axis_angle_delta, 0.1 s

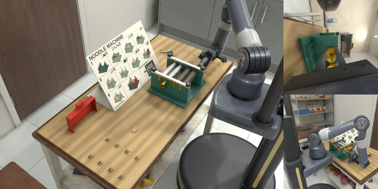R 316 -105 849, 11 99 0, -26 3 97, 33. Base. Camera 5 1105 1791, 35 -64 -69, -87 -49 1

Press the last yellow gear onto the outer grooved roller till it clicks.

position: 0.0 0.4 0.0; gripper: 0.0
base: 0.0 0.0 0.0
